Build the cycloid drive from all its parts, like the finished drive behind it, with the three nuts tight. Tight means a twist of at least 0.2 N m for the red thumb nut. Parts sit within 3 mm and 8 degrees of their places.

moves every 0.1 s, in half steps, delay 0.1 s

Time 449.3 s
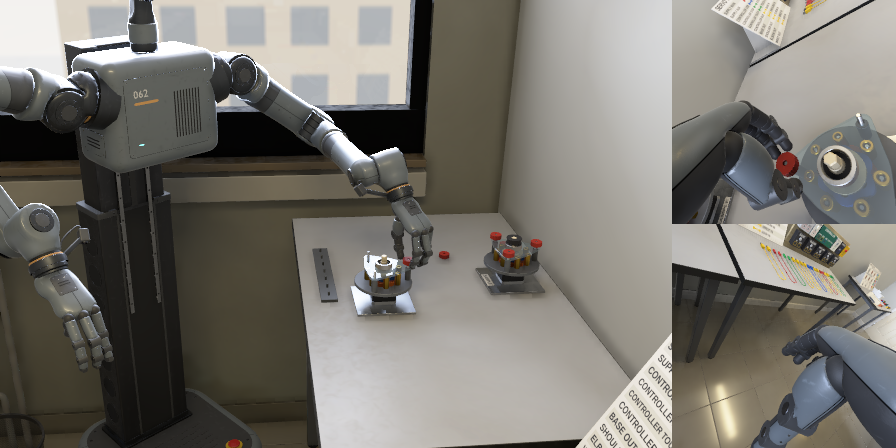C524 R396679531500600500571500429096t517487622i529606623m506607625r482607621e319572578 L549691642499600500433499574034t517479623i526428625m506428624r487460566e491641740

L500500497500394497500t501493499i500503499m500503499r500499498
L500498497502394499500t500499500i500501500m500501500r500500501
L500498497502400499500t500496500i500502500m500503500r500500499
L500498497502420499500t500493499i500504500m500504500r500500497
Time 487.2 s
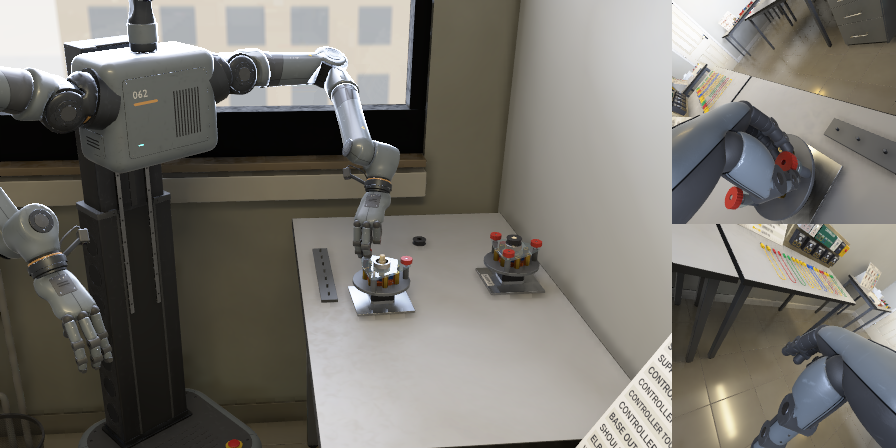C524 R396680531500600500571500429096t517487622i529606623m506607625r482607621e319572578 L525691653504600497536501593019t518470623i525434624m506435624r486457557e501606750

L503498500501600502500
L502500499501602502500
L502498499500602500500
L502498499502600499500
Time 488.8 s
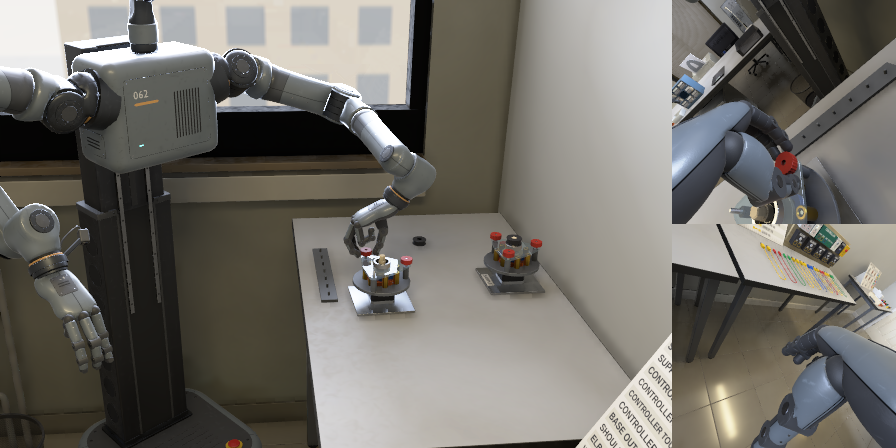C524 R396680531500600500571500429096t517487622i529606623m506607625r482607621e319572578 L525691653500600497598501517030t516475623i526429625m506430624r487458558e509621729

L496498501498388501500i500501500m500499500r500501505
L496498498498394501500r500500504e475438570
L497500500498404501500
L497500500500412500500
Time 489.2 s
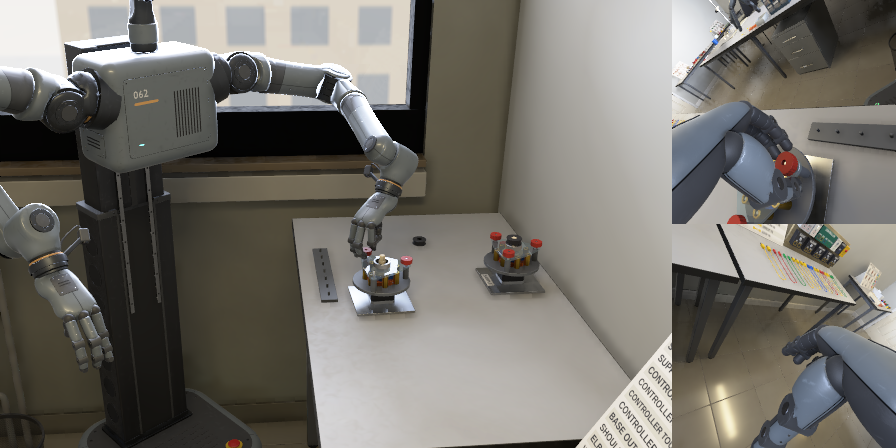C524 R396679531500600500571500429096t517487622i529606623m506607625r482607621e320572578 L525690653502600499556500583034t517478623i526428625m506428624r487460565e503611746

L497500500498422501500
L495498496497432500500e478492530
L494500495498436501500e462552539
L494500495498428501500e443602544
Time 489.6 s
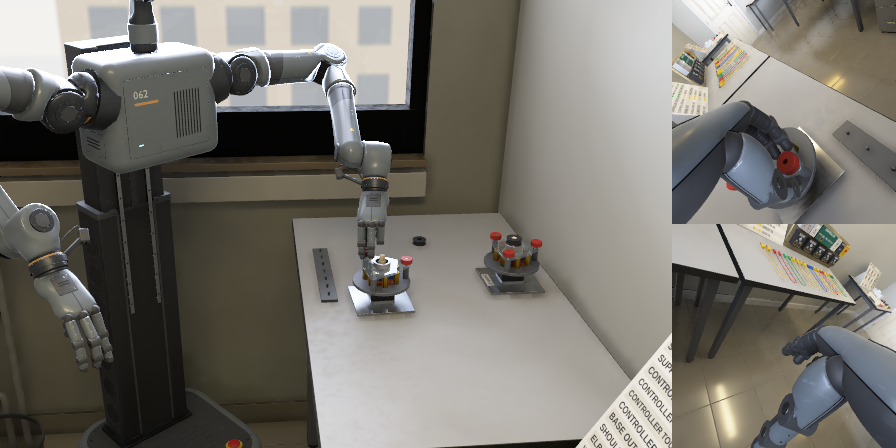C524 R396680531500600500571500429096t517487622i529606623m506607625r482607621e320572578 L525690653502600500500500600034t517478623i526428625m506428624r487460566e499603753

L500500500499414498500e429630532
L503498500499402498500t500499500i500501500
L504498499499394498500t500495499i500503499m500502499r500500499
L503498498499390498500t500499500i500501500m500501500r500500501
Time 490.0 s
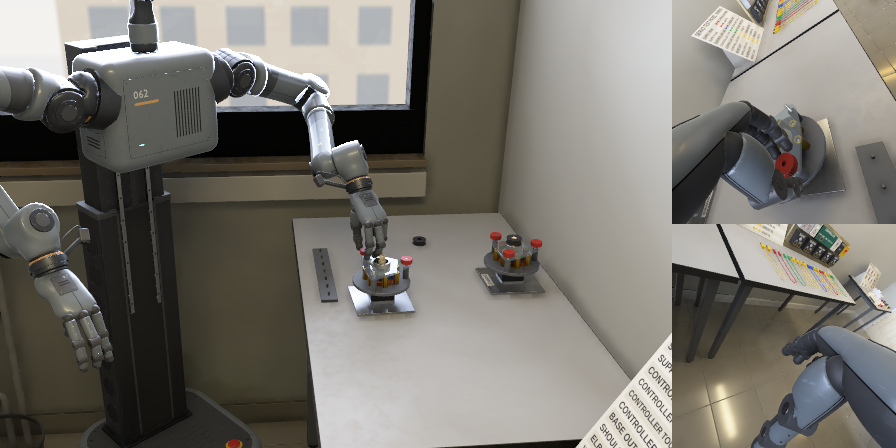C524 R396679531500600500571500429096t517487622i529606623m506607625r482607621e319572578 L524690653500600500443500582033t517478623i526429625m506428624r487460566e486627758

L500498497499388498500t500496500i500502500m500502500r500500499
L500498497500400500500t500501501i500500501m500500501r500500501e478588419
L500498497500422500500t500497500i500504500m500504500
L499500498502450499500t500496500i500505500m500505500
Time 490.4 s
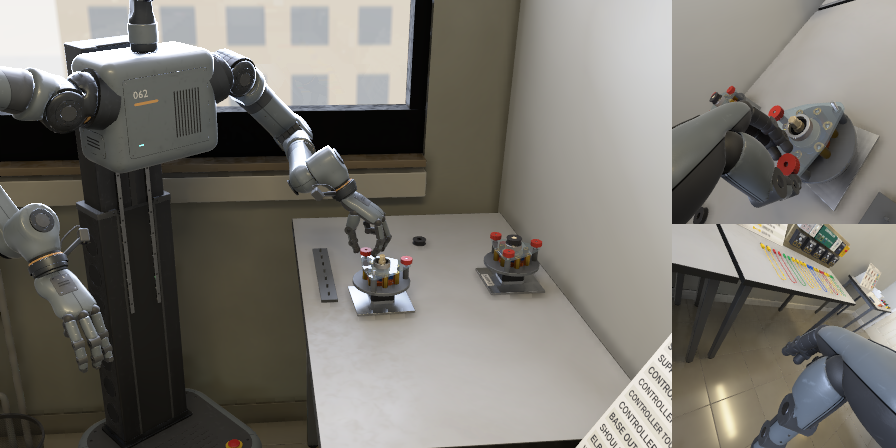C524 R396680531500600500571500429096t517487622i529606623m506607625r482607621e320572578 L525690653500600499402500518028t517475623i526431625m506430624r487460566e477651745

L497500500502476499500i499506500m500505500
Lt500501500i500505500m500505500
Li500500499m500505500
L500500500t500497499i500503499m500501499r500500499
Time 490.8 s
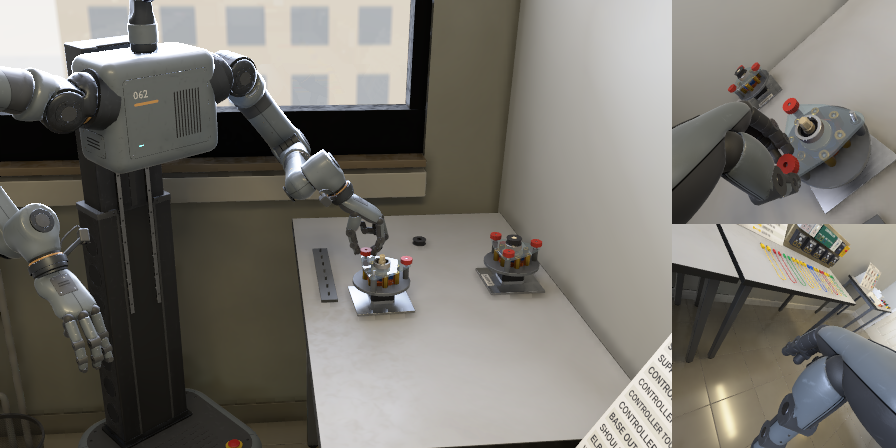C524 R396679531500600500571500429096t517487622i529606623m506607625r482607621e320572578 L525690652500600499400500495022t517473624i525435625m506435625r487460567e476656739

L498500501500510500500t501492498i500505498m500502498r500500498
L497498500500532500500t501488498i499507499m500504498r500500497
L498498501499558498500t501491499i500506499r500500497e512452561
L497498502499584498500r500500497
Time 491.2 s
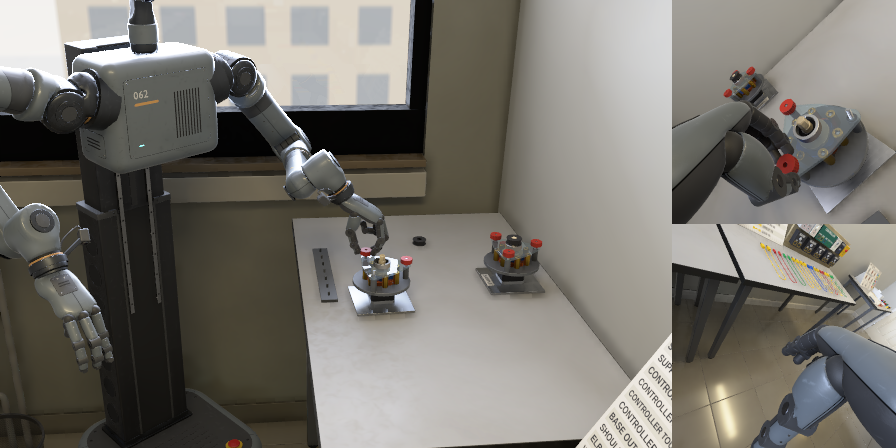C524 R396680531500600500571500429096t517487622i529606623m506607625r482607621e320572578 L525690652500600499400500505020t517472623i525436625m506436624r487460565e476654741

L498500504500602500500t501492498r500500497
L498500504498608501500t500491497i499507498m500505498r500500497
L497500502498604501500t500490497i499509498m500506498r500500497
L497500502498596501500t500490497i499509497r500500497
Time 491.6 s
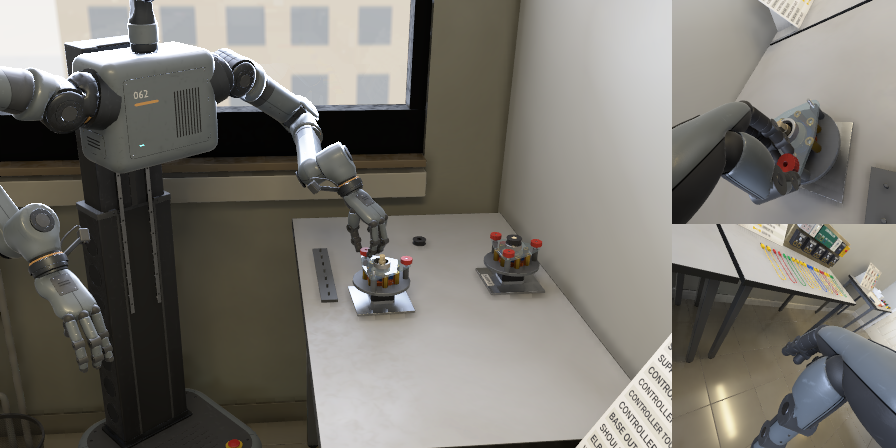C524 R396679531500600500571500429096t517487622i529606623m506607625r482607621e320572578 L524690653500600499427501568020t517471623i525435625m506436624r487460561e482635757

L498500501500588503500
L500500503501580502500r500499498
L502498506500572500500t502489498
L502498506500568500500
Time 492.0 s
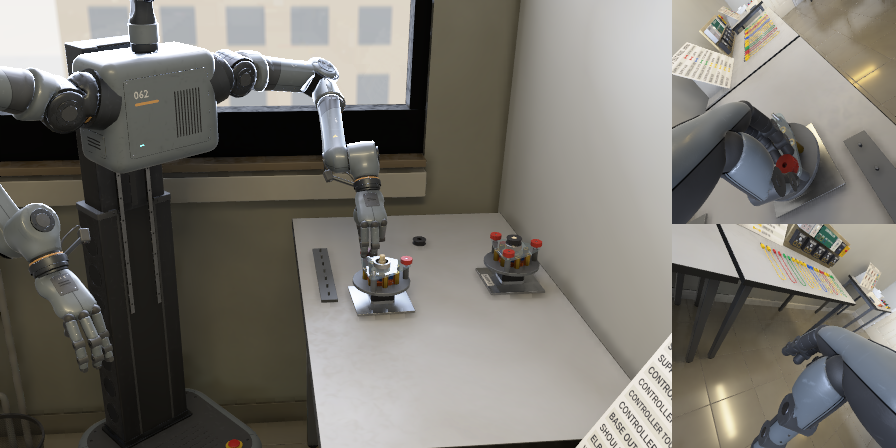C524 R396679531500600500571500429096t517487622i529606623m506607625r482607621e320572578 L524690652500600500485500599019t516472623i525436624m506436624r487459558e495610756

L502500503500576500500t502489497r500499499
L502498503501588502500
L502498503500598503500
L501498502501604502500
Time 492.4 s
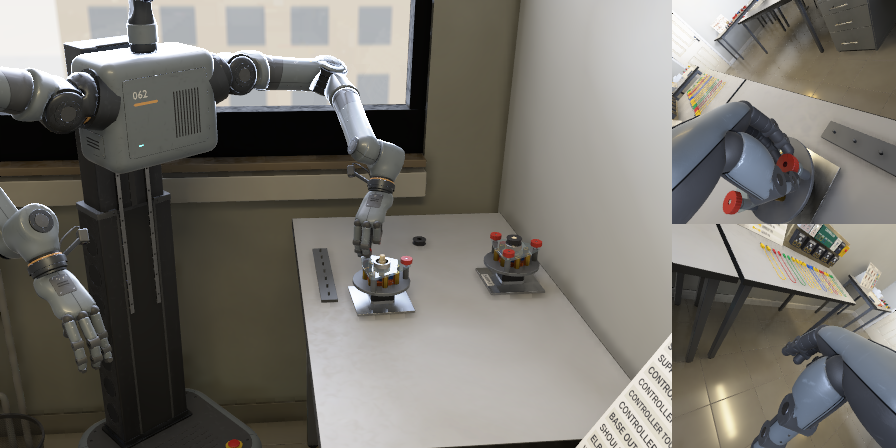C524 R396680531500600500571500429096t517487622i529606623m506607625r482607621e319572578 L524690653501600500540500591019t517471623i525435625m506435625r487458557e501611749

L501498502501608502500
L501498502503610500500
L501498502502608499500
L501498502502608499500
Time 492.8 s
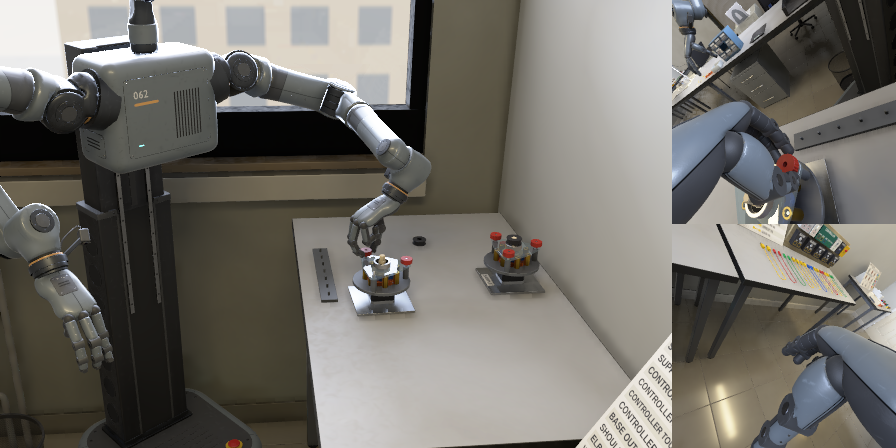C524 R396680531500600500571500429096t517487622i529606623m506607625r482607621e320572578 L525690653500600499593500536019t517471623i525436625m506436625r487458557e507622733

L501498502502596499500
L501498502503578500500e516490445
L501498502502552499500t500494499i500504499m500503499e516476465
Lt500499500i500499500m500499500
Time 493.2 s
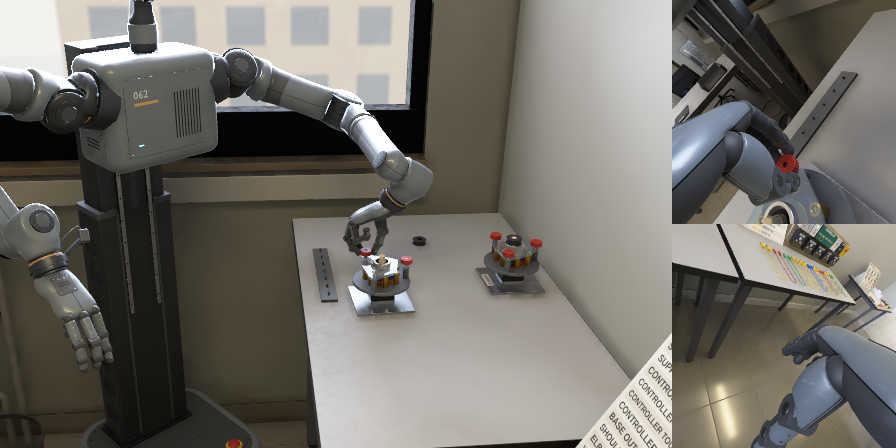C524 R396680531500600500571500429096t517487622i529606623m506607625r482607621e320572578 L525690653500600500594500467019t517472623i525436624m506436625r487458557e511624718

L501498502500494500500t500501500i500499500m500499500
L501498502500474500500t500501500i500498500m500498500
L500500503500448500500t500502500i500498500m500498500
L498500501500418500500t501503500i500497500m500498500
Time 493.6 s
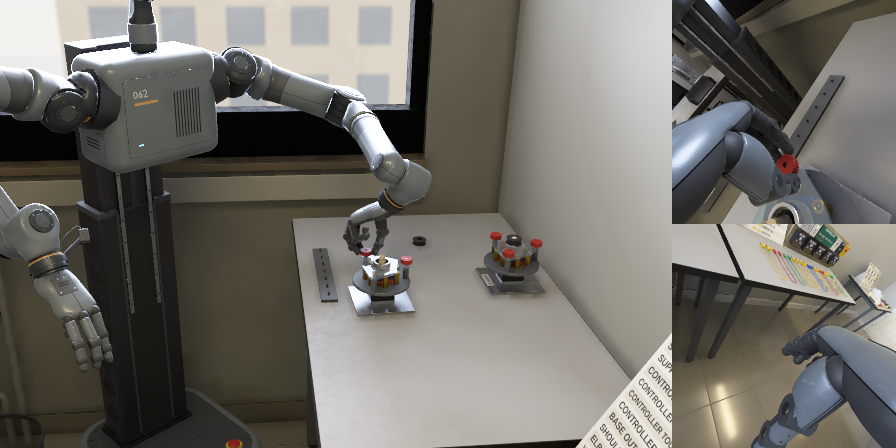C524 R396680531500600500571500429096t517487622i529606623m506607625r482607621e320572578 L525690653500600500594500465023t516473623i525434625m506433625r487458557e511622718

L498500501498396501500t501505500i500495500m500494500r500501504e486482574
L498500501497388500500t500503500r500501505
L498500501497388500500t500502500m500497499r500501505
L496498501498388501500i500499500r500501505
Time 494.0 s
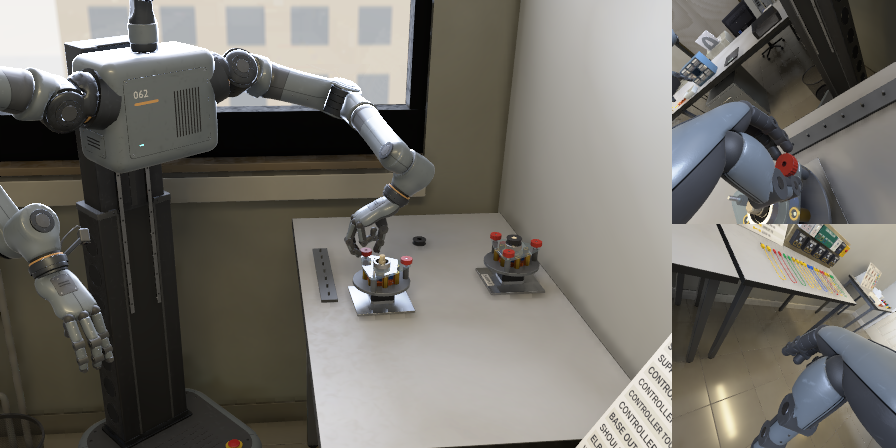C524 R396680531500600500571500429096t517487622i529606623m506607625r482607621e319572577 L525690653501600500594499533032t517478623i526429625m506428625r487459560e508618732

L497498500498392501500r500501505e473438576
L499500498497398500500
L499500498497406500500
L496500498497420500500
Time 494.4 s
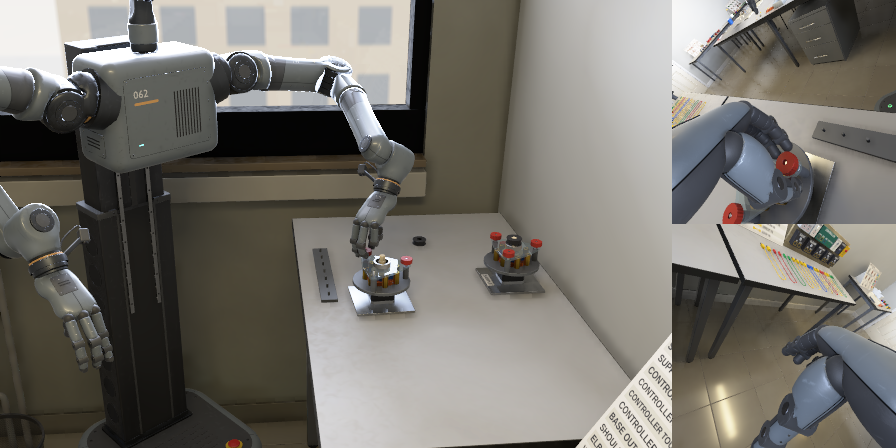C524 R396679531500600500571500429096t517487622i529606623m506607625r482607621e320572577 L525690653500600501543499590034t517478623i526428625m506428624r487460566e503607747

L496500498497434500500
L495500496497440500500e478510527
L491500495498436501500e459570542
L495500496498424501500e442616542
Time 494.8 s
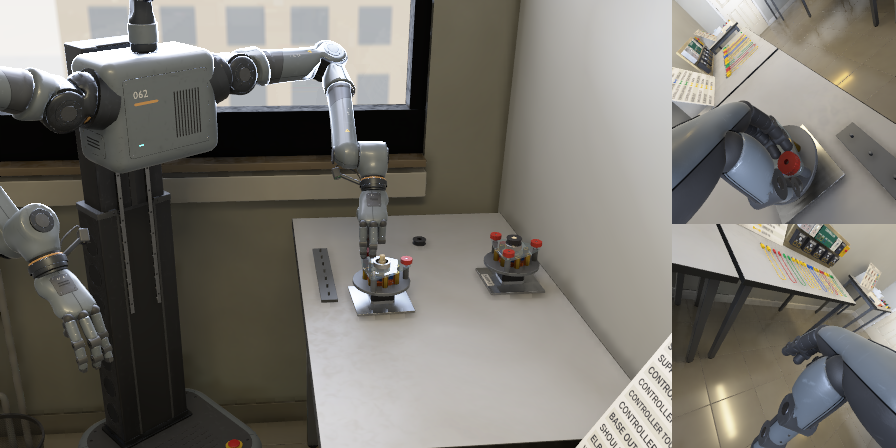C524 R396680531500600500571500429096t517487622i529606623m506607625r482607621e320572578 L525690653500600501492499600034t517478623i526428625m506428624r487460566e499601753

L503500500499414498500t500498500i500502500m500501500
L503498500498402497500
L502498499498394497500t500494499i500504499m500502500r500500499
L500500497499388498500t500501500i500501500m500499500r500500501
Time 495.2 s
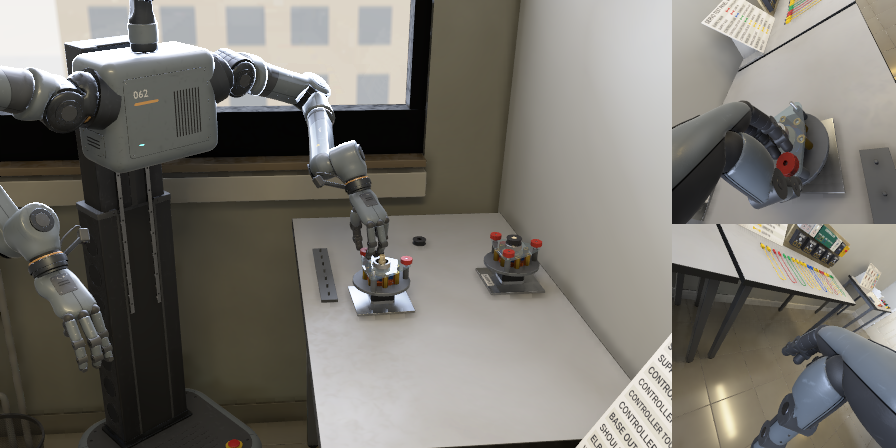C524 R396679531500600500571500429096t517487622i529606623m506607625r482607621e320572578 L524690653499600500435500576031t517477623i526430625m506428624r487460566e486627758

L500500497502390499500t500497500i500502500m500501500r500500499e473608422
L500498497502410499500t500501501i500500501r500500501
L498498497502436499500t500497500i500504500m500504500
L499500498502464499500t500501500i500505500m500504501
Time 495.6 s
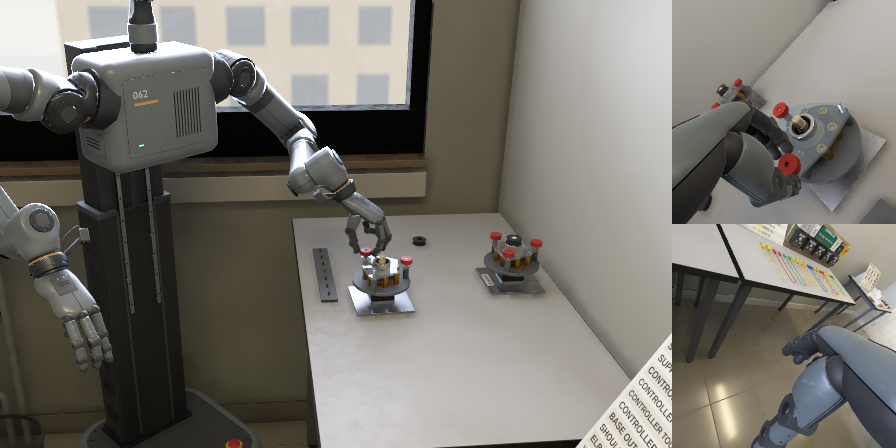C524 R396680531500600500571500429096t517487622i529606623m506607625r482607621e320572578 L525690653500600499401500511028t517475623i525432625m506429624r487460566e479649745

Li499506500m500504501
L498500501500498500500i499505500m500505500
Li500500499m500506500
L497500500500502500500i500500499m500506500
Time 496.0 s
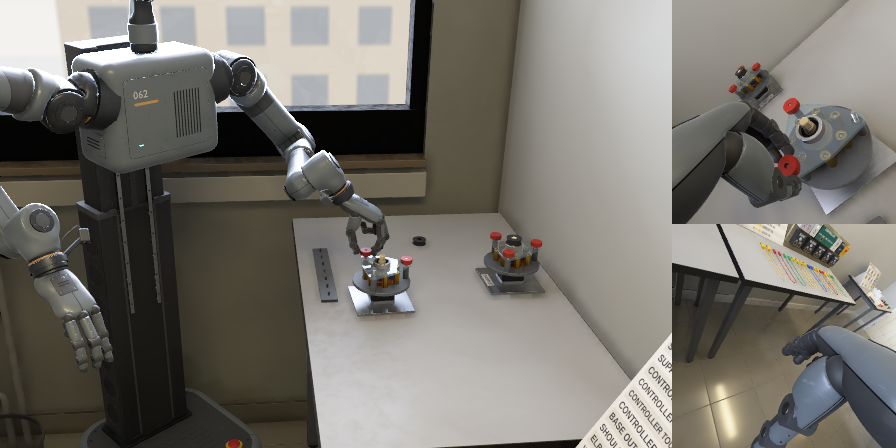C524 R396679531500600500571500429096t517487622i529606623m506607625r482607621e320572578 L525690653501600499400501495024t517476623i525436625m506434625r487460567e479653740

L497502500500522500500m500503500
L498500501500546500500t500495499i500505499m500502498r500500499
L498500501500572500500t501490498i499507498m500504497r500500497e517434568
L497500500498594501500t501487497i499509498m500505497
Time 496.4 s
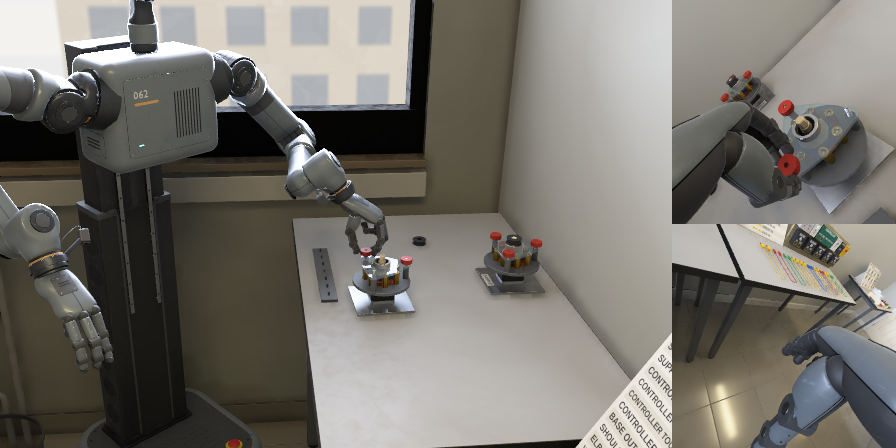C524 R396680531500600500571500429096t517487622i529606623m506607625r482607621e320572577 L525690653501600500401501511022t517475623i525435625m506438625r487460567e479650744

L497500500498606501500r500500497
L496500501498608501500i499509498r500500497
L496500501498602501500r500500497
L494500499498596501500t502490498m500506498r500500497e568360490
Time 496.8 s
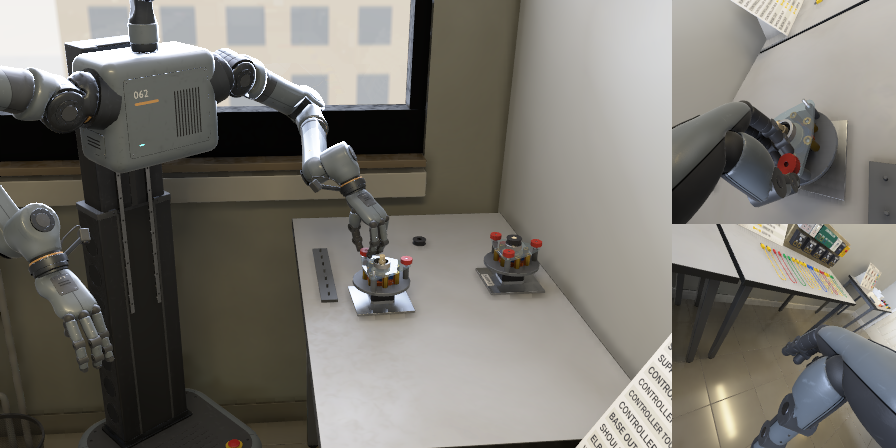C524 R396679531500600500571500429096t517487622i529606623m506607625r482607621e320572577 L525690653500600500434500575020t516473623i525435625m506438624r487460563e486628758

L496500501498586501500r500500497
L498500504500572503500
L498500504501564502500r500499498
L498500504500564500500
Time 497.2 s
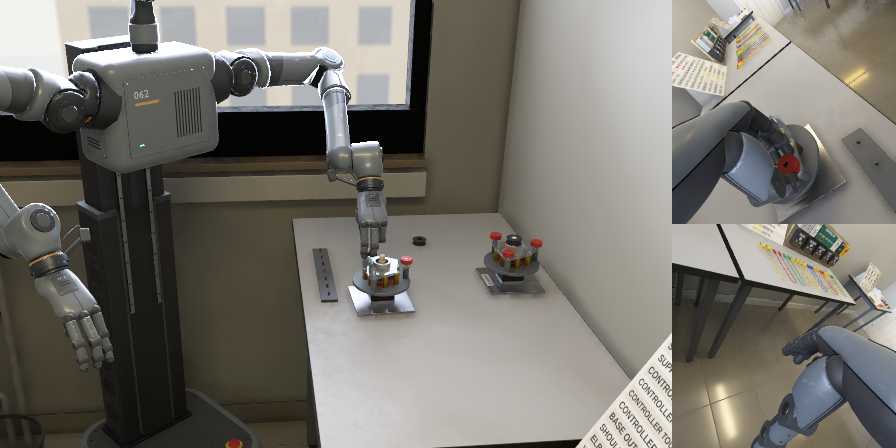C524 R396680531500600500571500429096t517487622i529606623m506607625r482607621e320572578 L525690652500600499492501600020t516473623i525436625m506438624r487460559e498604753

L498500504500574500500
L497498502500586503500m500505498r500499499
L497500502500596503500
L498500504501604502500
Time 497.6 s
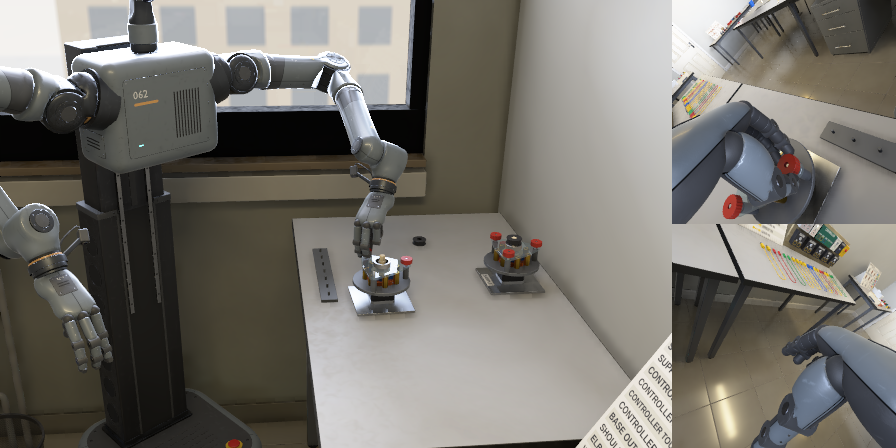C524 R396680531500600500571500429096t517487622i529606623m506607625r482607621e319572578 L525690652500600499544501590020t516473623i525436625m506438624r487459558e503608747

L498498504500608500500
L498500504500608500500
L498500504502608499500e527518414
L501500504502606499500
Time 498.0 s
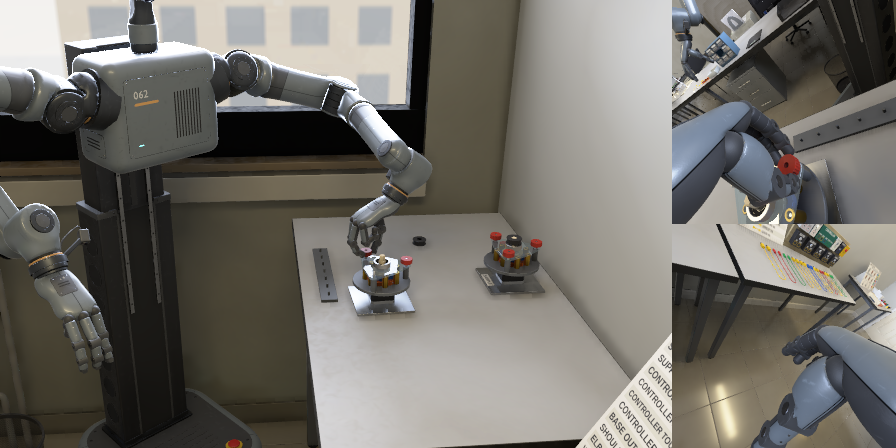C524 R396680531500600500571500429096t517487622i529606623m506607625r482607621e320572578 L524690652499600499595502532020t516474623i525437625m506438624r487458557e508620732

L501498504502592499500t503488497m500504499r500499499
L501498504502574499500t503489498i499507498
L502500503502546499500t501495499i500503499m500501499
Lt499500500i500499500m500499500r500501501
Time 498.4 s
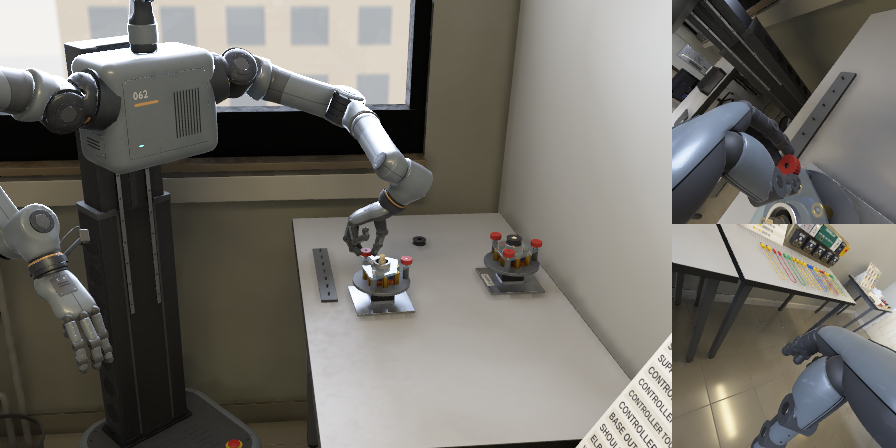C524 R396680531500600500571500429096t517487622i529606623m506607625r482607621e320572578 L524690653499600499594501465020t516474623i525437625m506439624r486457556e511622718

L501498504502490499500t499501500i500499500m500499500
L500500503500472500500t500502500i500499500m500498500e501490514
L501500502500442500500t501502500i500498500m500498500
L500500500500410500500t501503500i500496500m500496500
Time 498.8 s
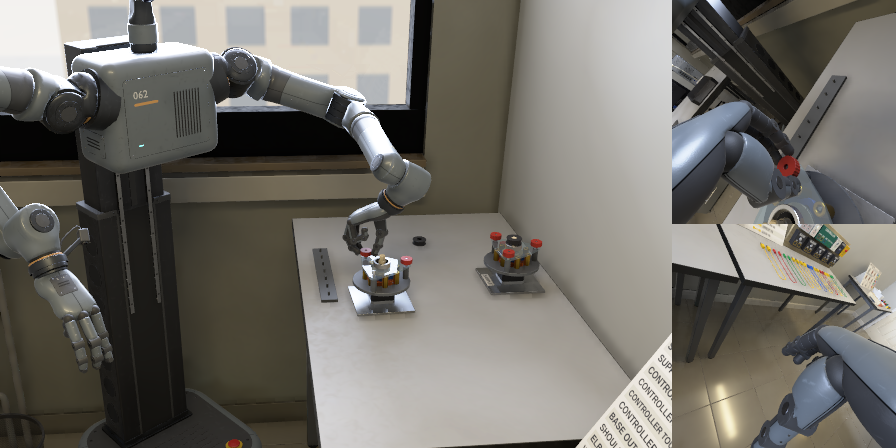C524 R396680531500600500571500429096t517487622i529606623m506607625r482607621e320572578 L524690653499600500594501466024t515477624i525436625m506437624r487458557e512622718

L500500500500392500500t501503500i501493500m500492500r500501504
L500498500499386498500t501501500r500501505
L500498500499386498500m500496500r500501506e476458590
L500498500500386500500r500501505
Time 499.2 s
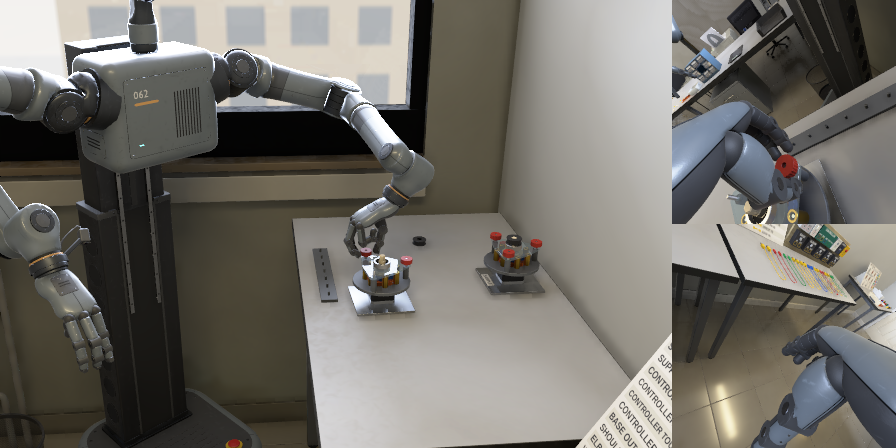C524 R396680531500600500571500429096t517487622i529606623m506607625r482607621e320572577 L524690653500600500593500537034t517479623i526429625m506429624r487459561e508618732

L499498498498392501500r500500504
L499498498497400500500
L500498497499408498500r500500501
L500498497497422500500
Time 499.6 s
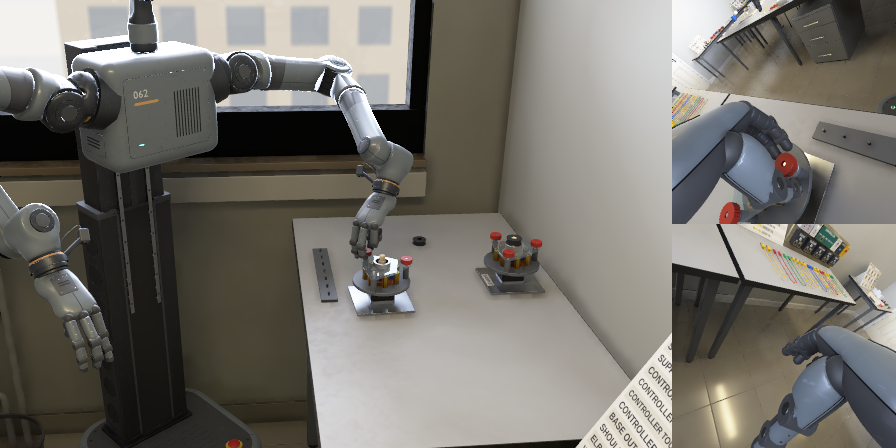C524 R396680531500600500571500429096t517487622i529606623m506607625r482607621e320572577 L524691653500600501540499591034t517479623i526428625m506428625r487460566e503607747

L498498497497434500500
L495498496497438500500e474512532
L491498495496432501500e457570543
L495498496497424500500e443610541
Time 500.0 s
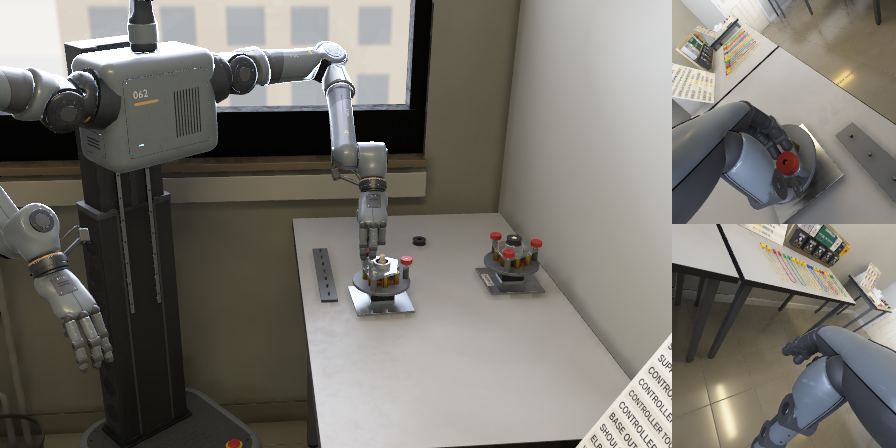C524 R396680531500600500571500429096t517487622i529606623m506607625r482607621e319572577 L525691653500600501490499599034t517479623i526428625m506428625r487460566e499602753

L503498500499416498500t500498500i500502500m500502500
L504496499499402498500t500496499i500503499
L500496497499392498500t500491499i500505499m500504499r500500498
L500496497500388497500t500499500i500501500m500501500r500500501
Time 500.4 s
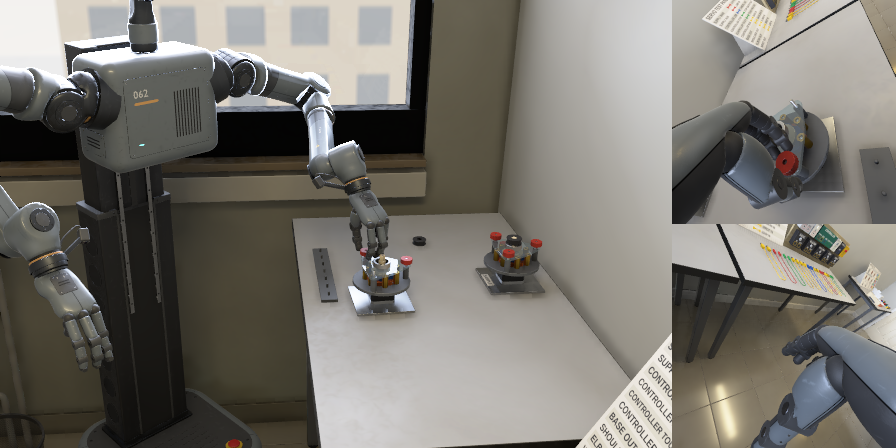C524 R396679531500600500571500429096t517487622i529606623m506607625r482607621e320572578 L524691653499600501434499575031t517477623i526430625m506430624r487460566e487627758

L500498497500392497500t500499500i500501500m500501500r500499500e473604425
L500498497499412498500t501495499i500504499m500504499r500500498
L500498497499438498500t501489498i499507499m500506499
L499498498502466499500t501490498m500505499r500500497
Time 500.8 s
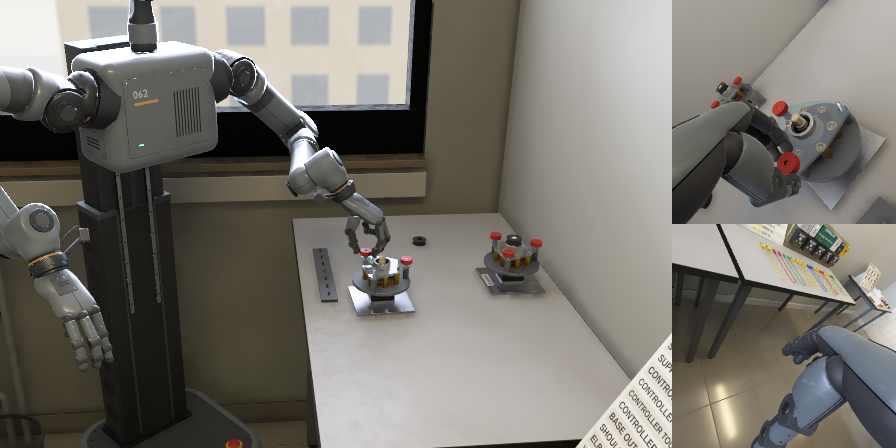C524 R396680531500600500571500429096t517487622i529606623m506607625r482607621e320572577 L525690653499600500401499510024t517473623i525432624m506432624r487459566e480648745

Lt501490498i500506499m500504499r500500497
L502498499t502490498i499507499m500505499r500500497
Lr500500497
Lt502489497i499508498r500500497
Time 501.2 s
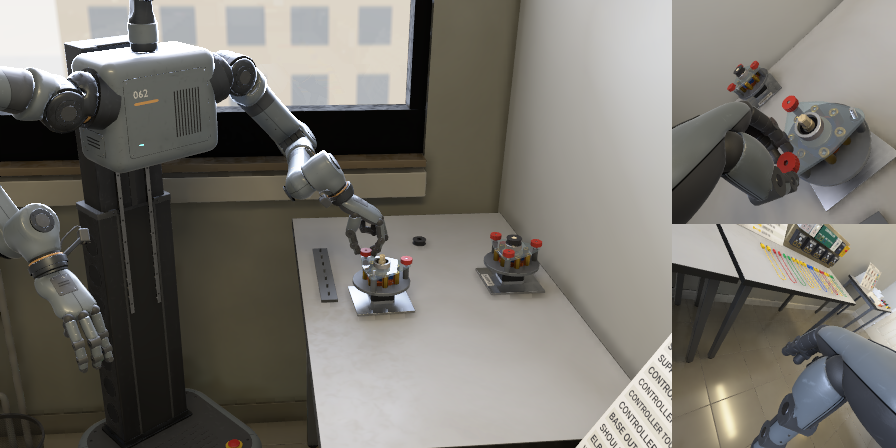C524 R396680531500600500571500429096t517487622i529606623m506607625r482607621e319572577 L524690653499600500400500495020t516471623i525434625m506436624r487460562e479652740

Lt502492498i500505498m500502499
Lr500499498
L502498499i500505499r500499498
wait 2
L500500500500522500500t503490498i499506499m500503499r500498499
